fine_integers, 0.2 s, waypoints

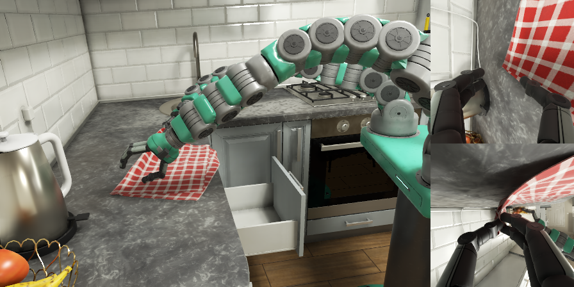R 907 -97 919, 33 88 -34, -93 36 2, 0, tips 0 -6 145, 12 5 147, -12 2 146. L 924 249 925, 79 -3 -61, -61 -20 -77, 60, tips 0 39 145, 12 -38 147, -12 -38 146. Camera 598 1084 1324, 11 -93 -36, -99 -9 -6
90673,-9717,91874,-11267,16638,8102,0,0,-590,14510,1152,496,14718,-1151,246,14634,92395,24931,92502,-18666,15468,-9460,6011,0,3924,14516,1152,-3802,14673,-1151,-3791,14638

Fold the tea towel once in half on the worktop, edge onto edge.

90673,-9674,91875,-11302,16587,8197,0,0,984,13686,1151,-834,14067,-1151,-909,14061,90386,25105,94307,-17935,16388,-9735,6007,0,3868,14542,1152,-3814,14665,-1152,-3819,14642
